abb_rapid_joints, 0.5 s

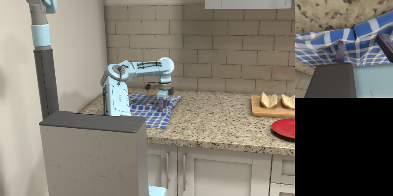R joints -30 63 -70 68 27 100 28, 691 15 928, 0 0 -100, -100 0 0, 71. Torso joints 459. Base. Camera -974 -384 1541, 91 27 -32, 27 -96 -3
MoveAbsJ [-30.1,63.5,-69.6,68.1,27.0,99.9,28.2], vmax, fine, tool0;
g_MoveTo 71.1;
Set_torso [459.2];
Set_base [0.0,0.0,0.0];

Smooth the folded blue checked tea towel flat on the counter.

MoveAbsJ [-29.5,62.9,-69.4,66.3,26.0,101.0,28.6], vmax, fine, tool0;
g_MoveTo 72.0;
